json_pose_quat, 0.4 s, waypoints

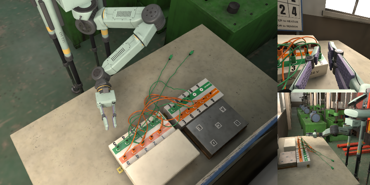R 756 -214 145, 92 -39 -7, -38 -92 12, 21. Base. Camera 1114 -344 1009, -41 32 -86, 60 80 1
{"arm": {"position": [0.756, -0.214, 0.145], "rotation": [0.176, 0.723, -0.101, 0.660], "gripper": 0.021}, "base": [0.000, 0.000, 0.000]}

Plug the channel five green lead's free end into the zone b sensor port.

{"arm": {"position": [0.744, -0.134, 0.162], "rotation": [0.395, 0.702, -0.126, 0.579]}}
